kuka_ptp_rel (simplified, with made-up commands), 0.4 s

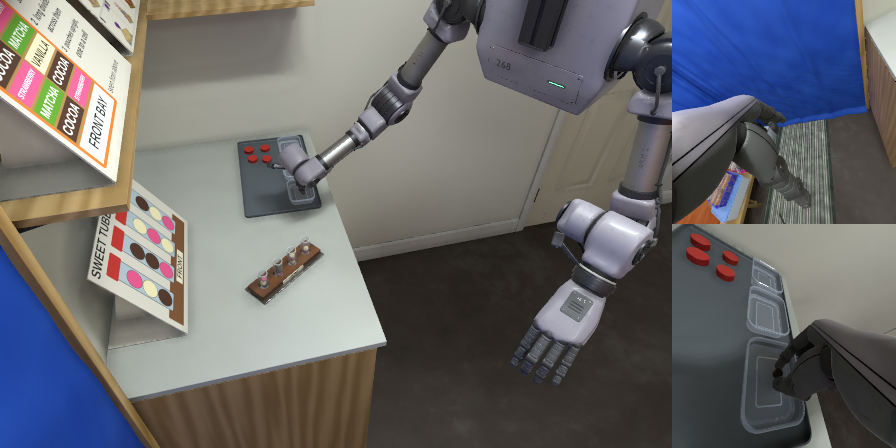R joints 2 24 60 3 -94 142, 259 -563 26, 0 0 -100, -87 -50 0, 2, tips 14 34 125, 22 60 126, 5 44 69, -11 40 61, -27 38 56. L joints 4 14 127 11 -93 8, 457 313 314, 0 0 -100, -100 0 0, 96, tips 15 12 123, 26 -105 124, 5 -106 125, -16 -106 122, -40 -102 103. Torso joints 779. Base. Camera 1023 394 1040, -50 -52 -70, -72 69 0

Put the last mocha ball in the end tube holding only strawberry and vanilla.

R: PTP_REL {A1 -2.20, A2 1.55, A3 6.22, A4 1.87, A5 -4.21, A6 0.45}
R: GRIP(0.0)
R: SET_middle({middle_x 0.0, middle_y 0.1, middle_z -2.3})
R: SET_ring({ring_x 0.0, ring_y 1.0, ring_z -1.2})
R: SET_little({little_x 0.0, little_y 1.0, little_z -0.8})
